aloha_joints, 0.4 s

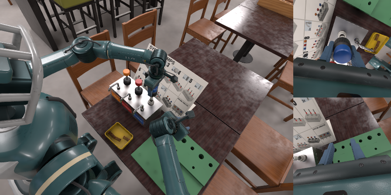R joints 91 77 -86 132 -128 76 -111, 469 -319 242, 70 -13 -71, -18 -98 0, 44. L joints 101 -12 -96 46 -77 92 156, 518 -101 225, 0 0 -100, -99 -14 0, 44. Torso joints 340. Base. Camera 122 -376 850, 45 35 -82, 69 -72 7
[1.761, -0.215, -1.669, 0.808, -1.340, 1.599, 2.730, 0.40, 1.593, 1.348, -1.499, 2.310, -2.231, 1.324, -1.930, 0.40, 0.340, 0.000, 0.000, 0.000]

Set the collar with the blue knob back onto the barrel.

[1.727, -0.212, -1.688, 0.819, -1.356, 1.567, 2.735, 0.31, 1.593, 1.348, -1.499, 2.310, -2.230, 1.325, -1.929, 0.40, 0.340, 0.000, 0.000, 0.000]
